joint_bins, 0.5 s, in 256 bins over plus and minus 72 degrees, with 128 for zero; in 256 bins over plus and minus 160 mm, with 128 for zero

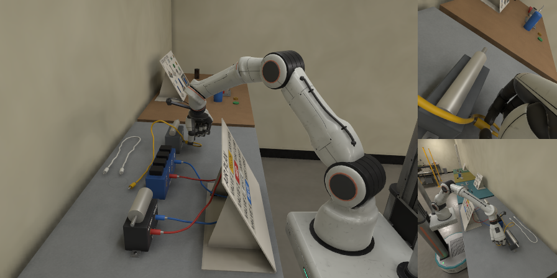R joints 52 42 75 -42 50 53, 481 -615 894, 8 12 -99, -16 -98 -14, 0, tips 26 50 155, 26 79 156, 10 64 89, -14 61 79, -31 60 72. Torso joints 501. Base. Camera 479 699 1509, -5 -91 -41, -100 4 3

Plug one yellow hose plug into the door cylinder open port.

128 128 128 128 128 128 0 128 128 128 127 129 129 128 128 128 128 128 128 128 128 128 128 128 128 128
